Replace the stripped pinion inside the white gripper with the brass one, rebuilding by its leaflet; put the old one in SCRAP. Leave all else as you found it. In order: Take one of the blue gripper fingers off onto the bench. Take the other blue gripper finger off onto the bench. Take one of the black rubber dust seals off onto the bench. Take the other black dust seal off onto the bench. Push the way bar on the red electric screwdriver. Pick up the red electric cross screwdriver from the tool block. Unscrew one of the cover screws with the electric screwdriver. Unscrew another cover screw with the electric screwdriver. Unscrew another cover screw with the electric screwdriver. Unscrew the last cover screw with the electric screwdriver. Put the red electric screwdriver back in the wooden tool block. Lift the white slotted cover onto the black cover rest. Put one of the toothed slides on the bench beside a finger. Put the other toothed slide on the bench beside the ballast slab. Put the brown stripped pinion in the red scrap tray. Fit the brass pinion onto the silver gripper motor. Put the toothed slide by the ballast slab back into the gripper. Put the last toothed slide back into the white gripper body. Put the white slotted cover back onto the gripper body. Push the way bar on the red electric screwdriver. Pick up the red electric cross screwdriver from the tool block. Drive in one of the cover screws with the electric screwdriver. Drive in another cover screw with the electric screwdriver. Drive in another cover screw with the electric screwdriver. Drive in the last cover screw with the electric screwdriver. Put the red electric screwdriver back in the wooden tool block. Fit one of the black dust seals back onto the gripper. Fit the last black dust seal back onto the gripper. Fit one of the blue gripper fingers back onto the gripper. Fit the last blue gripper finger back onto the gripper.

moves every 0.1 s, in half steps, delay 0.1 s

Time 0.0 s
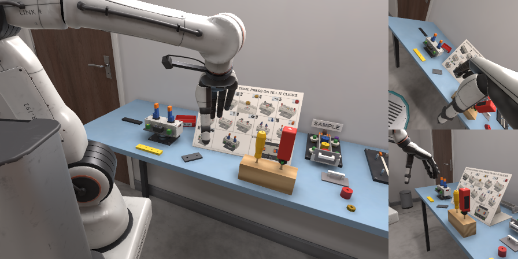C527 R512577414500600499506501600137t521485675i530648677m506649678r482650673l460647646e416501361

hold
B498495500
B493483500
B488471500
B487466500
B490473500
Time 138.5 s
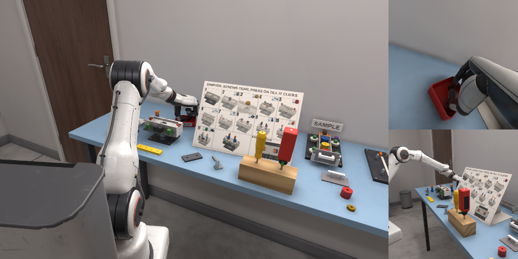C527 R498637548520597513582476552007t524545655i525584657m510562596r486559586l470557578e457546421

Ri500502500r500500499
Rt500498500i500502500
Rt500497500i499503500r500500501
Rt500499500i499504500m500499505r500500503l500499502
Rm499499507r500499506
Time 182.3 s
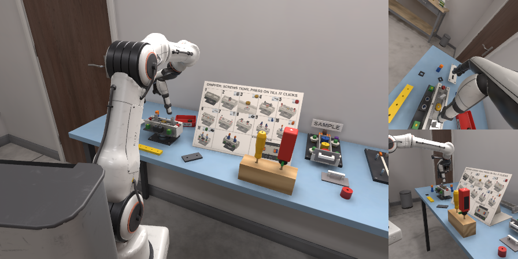C527 R459601511493600503417492555133t522490677i533641680m509646678r486557594l470555585e466530397

R465492532500534500500t499510500m500489500
R462498537500538500500t500509500i500494499m500489500
R463502536501538498500t500510500i500489500m500488500
R463504536501538498500t500510500i500488500m500488500
R463506536501538498500t500509500i500489500m500488500
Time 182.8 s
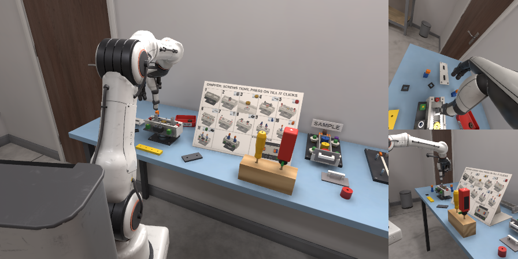C527 R449601521495600503439495579097t521508677i533627678m509627678r486557594l470555585e462528394

R463510536501538498500t500509500i500490500m500489500
R464514534501538498500t500502500i500498500m500498500r500500499
R464516534503538499500t501514499i500492500m500493499r500500497l500501497
R464516534503538499500t500500499i500497500m500498500r499500500l501500500
R465520532501536498500t500503500m500496500r500500501l500500501
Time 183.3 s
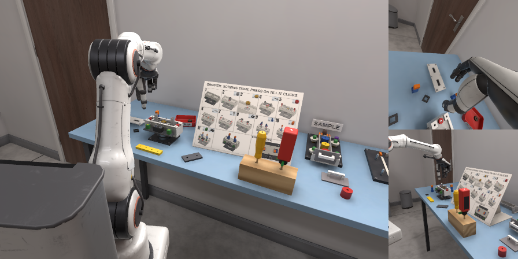C527 R440605531496600503472496596071t522522677i533615678m509614678r486557592l470556583e457529396

R464522534501536498500t499495500i500501500m500501500
R465528532501538498500
R467530529501538498500t500499500
R471534527502536497500
R475540524499538497500
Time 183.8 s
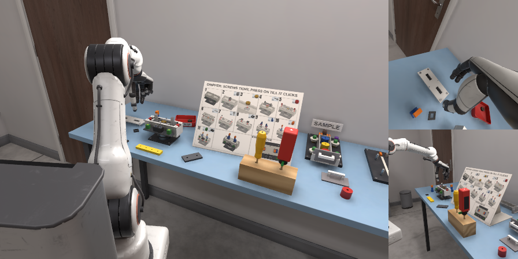C527 R431612540498600502507498600074t521519677i533614678m509614678r486557594l470556585e450532403

R480544520499538497500
R486546515499536497500
R490542508499532497500
R495534504499526497500
R500518500501514498500
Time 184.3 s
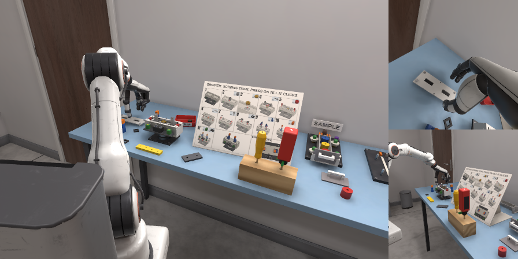C527 R427625545500600501542499591074t521519677i533614678m509614678r486557594l470556585e442540413

hold
R501498498
hold
R501502498
R501512498500498500500
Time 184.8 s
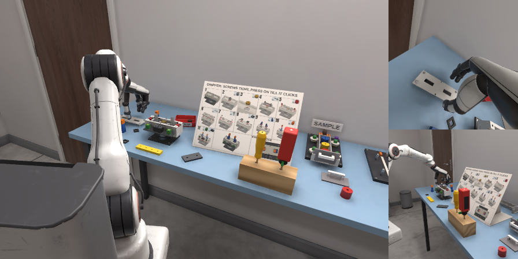C527 R427626545501600502543498590074t521519677i533614678m509614678r486557594l470556585e442540413

R503524499500494500500
R503532499
R501534498
R501528498500500500500
R501522498
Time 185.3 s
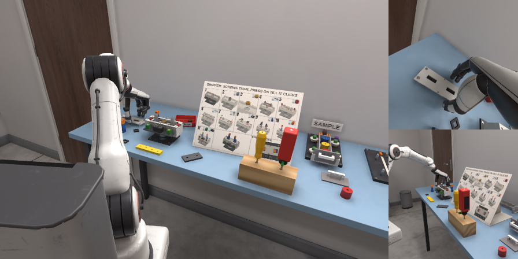C527 R427634545501600501541499591074t521519677i533614678m509614678r486557594l470556585e442542415

R501510498
hold
hold
Rt500503500i500497500m500497500
Rt500505500i500495500m500495500
Ri500495500
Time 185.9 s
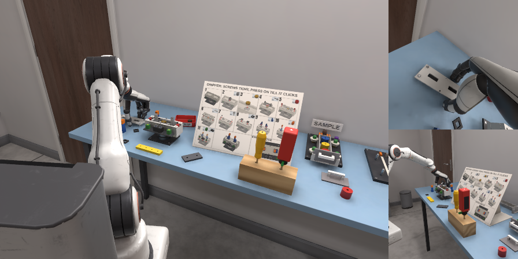C527 R427636545501600501541499591071t521520677i533613678m509613678r486557594l470556585e441542416

Rt500505500i500495500m500495500
Rt500504500i500495500m500495500
Rt500504500i500495500m500495500
Rt500504500i500495500m500495500
Rt500499500i500499500m500495500
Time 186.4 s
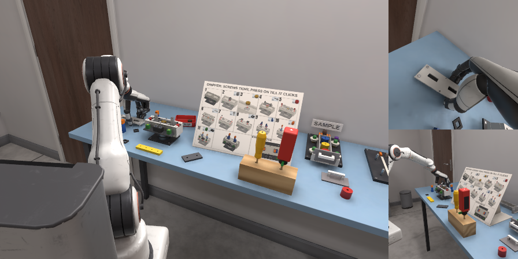C527 R427636545501600501541499591058t521525677i533605678m509605678r486557594l470556585e441542416

Rt500503500i500498500m500499500
Rt500509498i500496499m500498499r500500497l501500497
Rt501516497i499493498m500496498r500500496l501501496
Rt501516497m500494498r500500496
Rt501515498i499492499m500493498r500500496l501501496
Rr500500496
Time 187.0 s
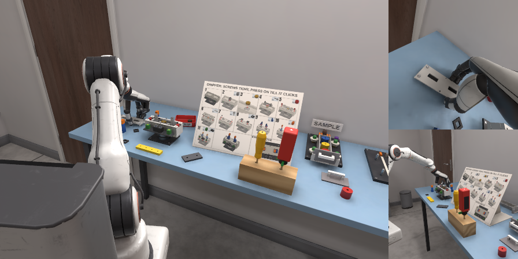C527 R427636545501600501541499591055t521527676i533604678m509604677r486557590l470556581e441542416

Rr500500496l501501497
Rr499501496l500501497
hold
R501496498t501515498r500501496l500501497
R501486498
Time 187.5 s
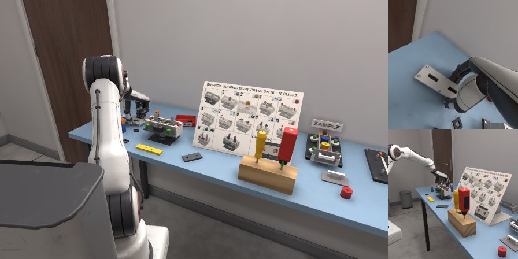C527 R427636545501600501541498591055t521527676i533604678m509604677r486558584l470558576e441542416

R502470497r500501497l500501497
R507446493
R515430488r499502498
R530418476
R544418461
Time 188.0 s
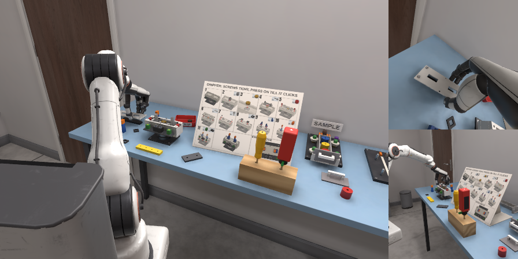C527 R429623543501600502541498591055t521527677i533604678m509604677r486559580l469559573e444537410

R556426450
R564438444
R572448439
R576456437
R575464434
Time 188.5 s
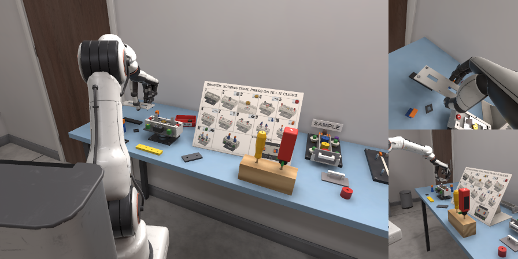C527 R443607530501600502540498591055t521527677i533604678m509604677r486560580l469559573e450529396

R578470434
R580476430498502499500
R580486430
R580496430
R577508435
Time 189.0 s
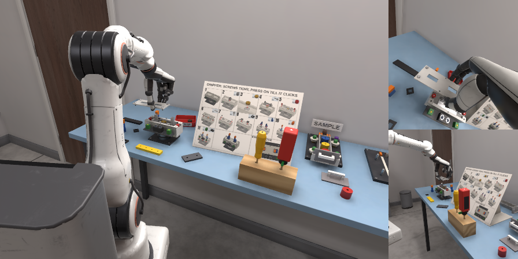C527 R464600512501600502541498591055t521527677i533604678m509604677r486560580l469559573e456523376

R555522452
R534532469
R516522486
R505506496
hold
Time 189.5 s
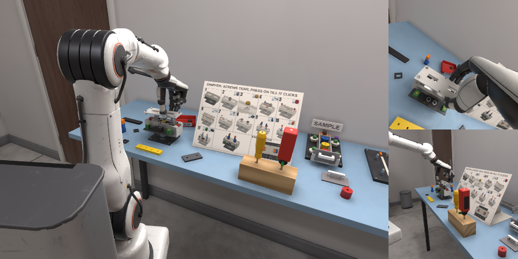C527 R476606501500600502541498591055t521527677i533604678m509604677r486560580l469559573e457521367

hold
hold
R504506498502500504500
R508514495505500508500
R506520494505500508500
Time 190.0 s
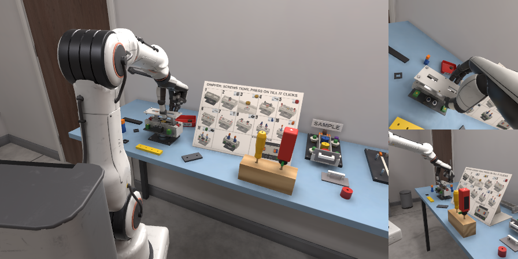C527 R477606501500600502541498591055t521527677i533604678m509604677r486560580l469559573e457521367

R502520497
R501522498
R501518498
R501510498
hold
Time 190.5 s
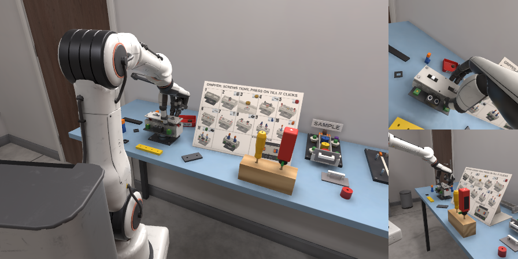C527 R477613501497600504541498591055t521527677i533604678m509604677r486560580l469559573e457521368

hold
R500500500499500502500
R500504500
R500508500499500502500
R501510498
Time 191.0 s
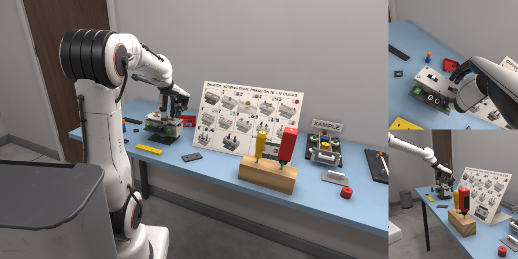C527 R477614501496600503541499591055t521527677i533604678m509604677r486560580l469559573e457521368

R501508498
R501508498502498501500
R503504499502496501500
R506502499500494500500
R502500501500494500500
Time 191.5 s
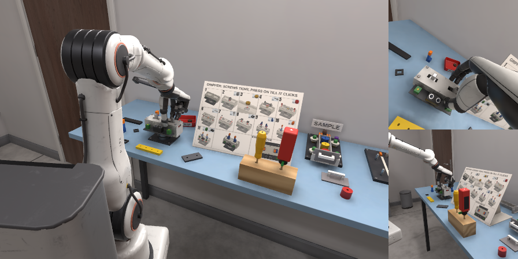C527 R477616501495600503539499592055t522527677i533604678m509603677r486560580l469559573e457522369

R496500502500498500500
R493500500500508500500
R495500497502514501500
R502500494502512501500
R506500494500502500500t504515498m499493499r500501499
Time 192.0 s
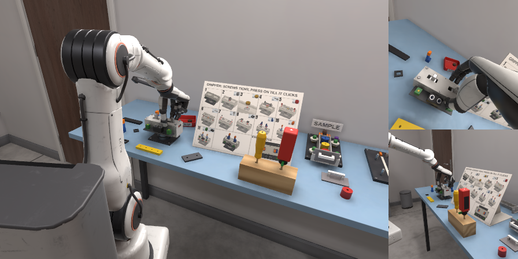C527 R477616501495600504544499590055t520527677i533603678m509604677r486560580l469559573e457522369

R507500497500492500500
R504500500500486500500
R501500503500490500500
R496500502
R496502500500504500500t499516498m500495499
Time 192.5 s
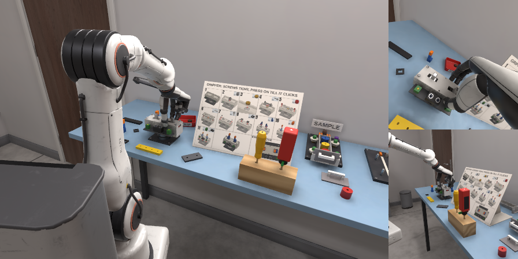C527 R477616501495600503537499593055t523527677i533603678m508602677r486561580l469559573e457522369

R499502497500508500500
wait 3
R501504498t501508499i500496499m500497499
Rt501500500i500499500m500499500
Rt500499500i500501500m500501500
Rt500498500i500502500m500502500
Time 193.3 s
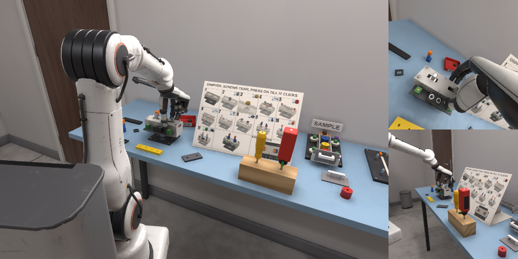C527 R477616501495600503540499591057t522526677i534604678m509604678r486561580l469559573e457522369

Rt500498500i500503500m500503500
Rt500498500i500503500m500503500
Rt500493500i500508500m500508500r500500504l501498503
Rt500494500m500508500r500498505l501496505
Rt500496500r500497510l501497508
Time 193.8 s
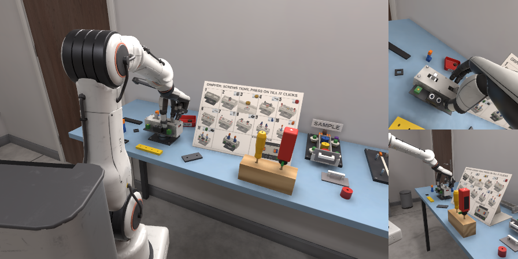C527 R477617501495600503541499591072t521519677i534612678m509612678r486560583l469557575e457522369

Rm500502500l500499505
Rr500500505l500500503
Rr500500503l501500502
Rr500500503l501500502
Rl501500503
Rr500500502
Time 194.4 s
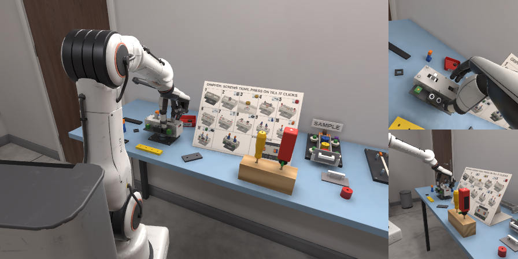C527 R477617501495600503541499591075t521518677i534614678m509614678r486558592l470556582e457522369

Rl500500502
hold
R501488498
R501472498
R499456497
R499452497
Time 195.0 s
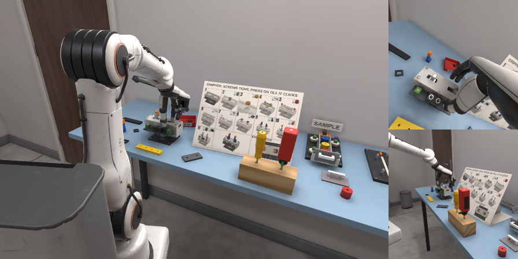C527 R477613501495600503541499591075t521518677i534614678m509614678r486558594l470556585e457521368

R501462498
hold
R500496500
hold
hold
